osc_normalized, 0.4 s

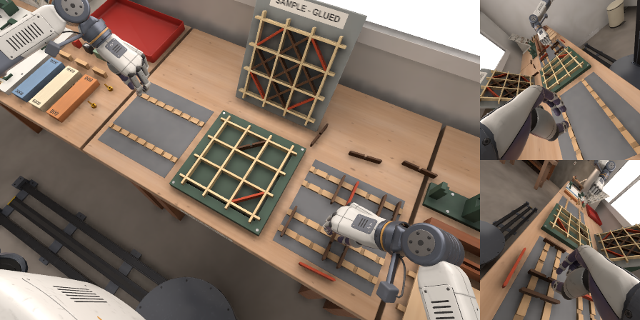R 483 -283 44, 0 8 -100, 11 99 8, 5, tips 15 32 125, 16 61 125, 7 44 74, -10 40 66, -22 39 59. L 550 349 138, 0 0 -100, -2 100 0, 17, tips 15 -31 124, 24 -62 125, 6 -62 125, -10 -40 66, -21 -39 59. Camera 262 -197 740, 36 27 -89, 52 -85 -5

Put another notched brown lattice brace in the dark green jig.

[-0.005, -0.005, -0.064, 0.000, 0.000, 0.000, 0.89, 0.000, 0.000, 0.000, 0.000, 0.000, 0.000, 0.000, 0.000, 0.000, 0.000, 0.000, 0.000, 0.000, 0.000, 0.000, 0.000, 0.000, 0.000, 0.000, 0.000, 0.000, 0.66, 0.000, 0.000, 0.000, 0.000, 0.000, 0.000, 0.000, 0.000, 0.000, 0.000, 0.000, 0.000, 0.000, 0.000, 0.000]
